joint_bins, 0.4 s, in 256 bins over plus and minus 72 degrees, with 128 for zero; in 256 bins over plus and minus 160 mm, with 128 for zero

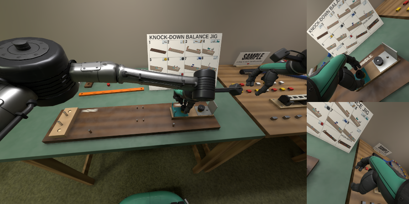R joints 90 97 -76 111 -105 63 -150, 474 -469 145, 0 0 -100, 98 -21 0, 46, tips 15 16 124, 24 78 126, 7 77 125, -10 40 66, -21 39 59. L joints 104 -3 -99 92 58 -81 95, 451 -176 77, 1 -1 -100, -100 10 -1, 36, tips 15 -21 125, 24 -72 126, 7 -73 125, -10 -41 66, -21 -39 59. Torso joints 231. Base. Head -5 38. Camera 146 -8 433, 69 -7 -72, -9 -100 1

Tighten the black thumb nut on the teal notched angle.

128 128 128 128 128 128 128 124 128 128 128 128 128 128 128 128 128 128 128 128 128 128 128 119 119 135 117 123 105 145 97 128 128 128 128 128 128 128 128 128 128 128 128 128 128 128 127 128 128 128 128 128
